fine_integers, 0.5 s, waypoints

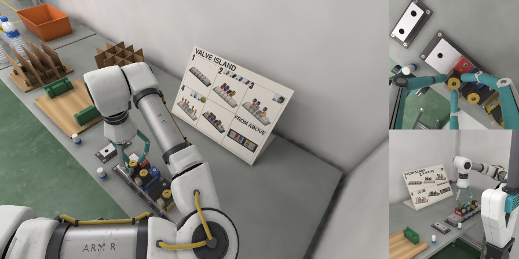R 381 -153 110, 0 -1 -100, 17 -99 1, 31, tips 0 -22 199, 19 11 199, -19 11 200. Base. Camera 215 -532 696, 51 42 -75, 65 -76 2
38113,-15282,11003,31229,2658,5,3058,0,-2165,19919,1879,1060,19912,-1885,1102,19958,0,0,0

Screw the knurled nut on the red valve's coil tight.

38118,-15243,10977,31230,2647,7,506,0,-1231,19797,842,515,19713,-694,415,19734,-74,6,0
